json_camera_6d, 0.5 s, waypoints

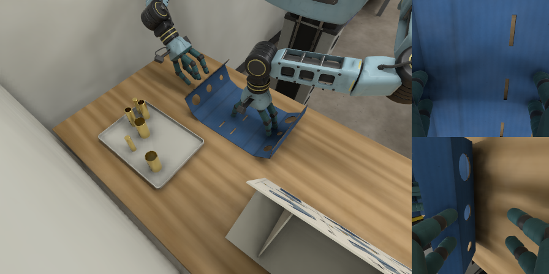R -33 -209 774, 56 76 33, -53 2 85, 54, tips 19 -33 131, 19 37 131, -19 38 131, -19 -37 131. L 154 -57 727, 9 60 80, -77 -47 44, 112, tips 19 66 131, 19 -66 131, -19 -66 131, -19 66 131. Base. Camera 594, -3 -56 -83
{"right": {"position": [-0.033, -0.209, 0.774], "rotation": [-0.637, 0.653, -0.410, -0.526, 0.021, 0.850], "gripper": 0.054, "thumb": [0.019, -0.033, 0.131], "index": [0.019, 0.037, 0.131], "middle": [-0.019, 0.038, 0.131], "ring": [-0.019, -0.037, 0.131]}, "left": {"position": [0.154, -0.057, 0.727], "rotation": [-0.638, 0.649, -0.415, -0.765, -0.474, 0.435], "gripper": 0.112, "thumb": [0.019, 0.066, 0.131], "index": [0.019, -0.066, 0.131], "middle": [-0.019, -0.066, 0.131], "ring": [-0.019, 0.066, 0.131]}, "base": [0.000, 0.000, 0.000]}

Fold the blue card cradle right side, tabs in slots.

{"right": {"position": [0.006, -0.190, 0.741], "rotation": [-0.636, 0.652, -0.412, -0.516, 0.036, 0.856], "gripper": 0.026, "thumb": [0.019, -0.021, 0.131], "index": [0.019, 0.022, 0.131], "middle": [-0.019, 0.022, 0.131], "ring": [-0.019, -0.022, 0.131]}, "left": {"position": [0.155, -0.053, 0.733], "rotation": [-0.636, 0.649, -0.417, -0.763, -0.451, 0.463], "gripper": 0.112, "thumb": [0.019, 0.065, 0.131], "index": [0.019, -0.067, 0.130], "middle": [-0.019, -0.066, 0.131], "ring": [-0.019, 0.066, 0.131]}, "base": [0.000, 0.000, 0.000]}
